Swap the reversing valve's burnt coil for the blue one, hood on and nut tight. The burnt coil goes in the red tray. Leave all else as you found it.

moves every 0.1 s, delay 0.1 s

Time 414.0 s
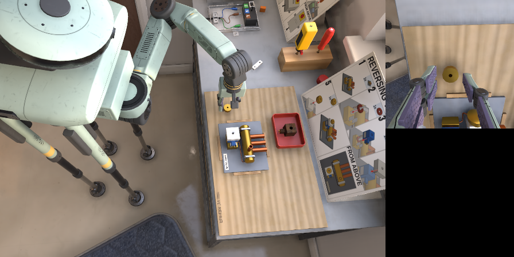C566 R531748385500600500600500504043e476705454

R501511500500508500500
R501510500500507500500
R501506500
R500502500500502500500
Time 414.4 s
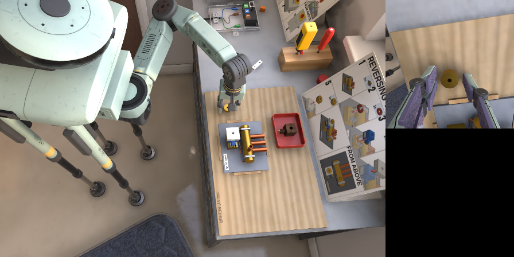C566 R532753385500600500600500493043e476709454

R500500500
hold
R500500500500500500478
hold
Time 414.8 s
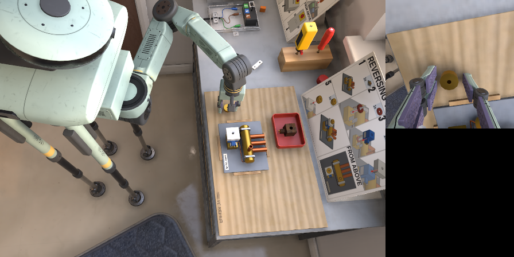C566 R532754385500600500600500491043e477709454

hold
hold
hold
hold
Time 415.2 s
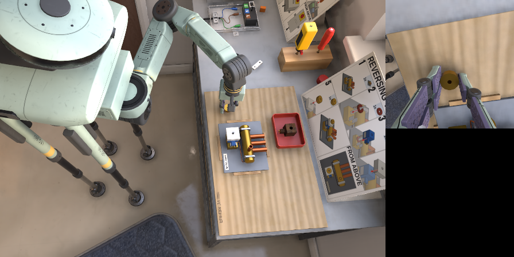C566 R532754385500600500600500491028e477709454

R500500500500500500493
R500500500500500500504
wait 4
R500492500
R501485500e499487497
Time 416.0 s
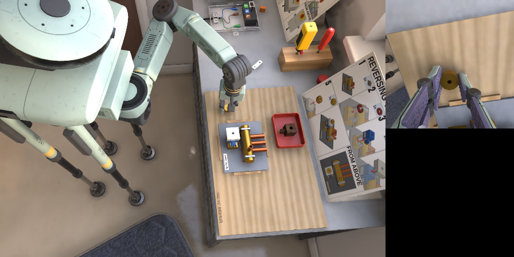C566 R532754385500600500600500491028e477709454

R501481499e496479496
R501481498500499500500
R500477493500496500500
R500474488500493500500
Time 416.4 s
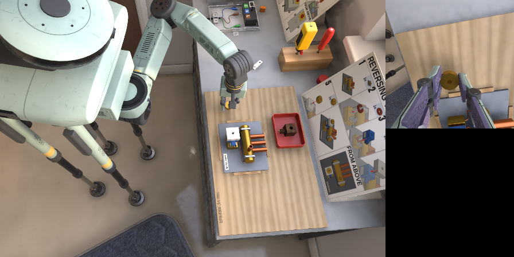C566 R532747384500600500600500491028e476703453

R501473485500492500500
R502474484500493500500
R503477475500494500500
R503481464500495500500
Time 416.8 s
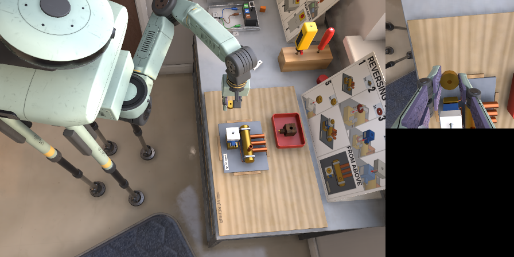C566 R533736379500600500600500502028e479695449

R502484458500496500500
R501486459500497500500e526484476
R501493466
R502502474e523504487
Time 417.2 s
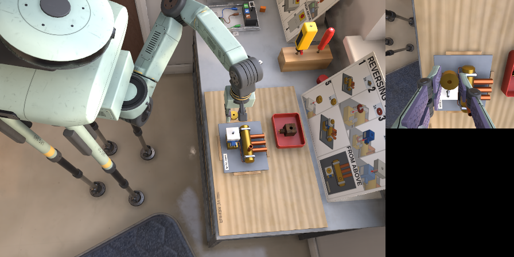C566 R534729363500600501600500508028e489686439

R502506480e524513491
R501506482
R500504488
hold
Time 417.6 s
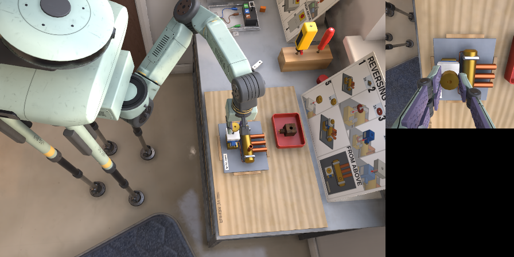C566 R534730353500600500600500508028e498688434

hold
hold
hold
R500501500
R499502500
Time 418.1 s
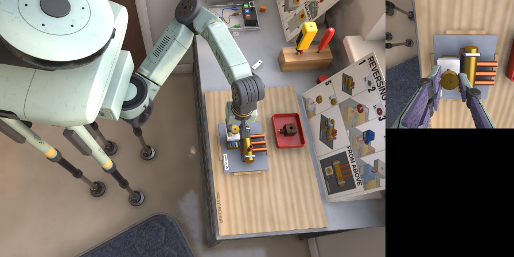C566 R534730352500600500600500508028e499688433

R499503500499500500500
R499503500
R500502501
hold
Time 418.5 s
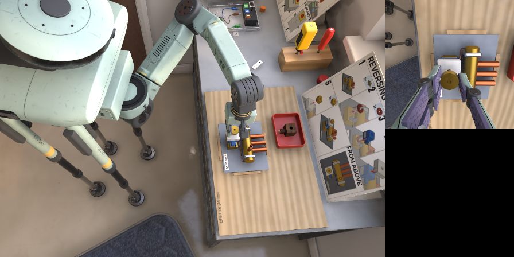C566 R534731352500600499600500508028e499689434

R500500500
hold
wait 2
R499500500501500500500
R499501500
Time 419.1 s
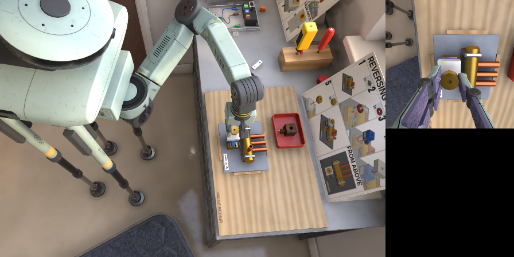C566 R534732352500600500600500508028e499689434

hold
R500501500
R500501500
R500502500
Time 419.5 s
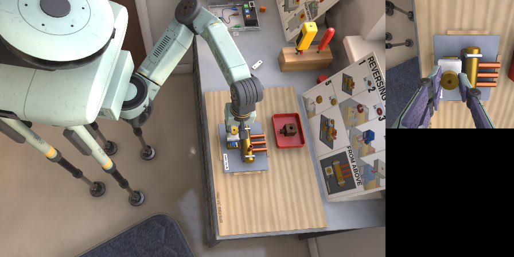C566 R534732352500600500600500508028e499688434

hold
R500502500
R500502500
R500502500
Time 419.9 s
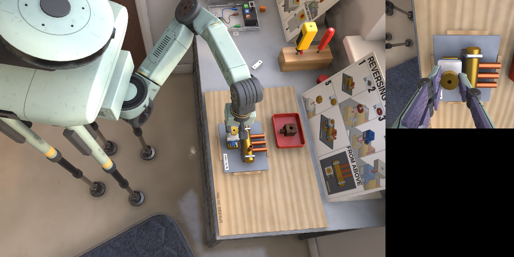C566 R534733352500600500600500508028e499689434

R500502500
hold
R500502500
hold
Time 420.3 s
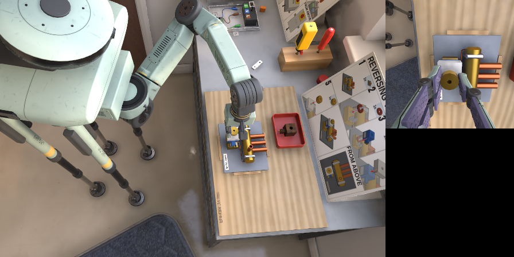C566 R534734352500600500600500508028e499689434

R500502501
R500502501
hold
R500501500
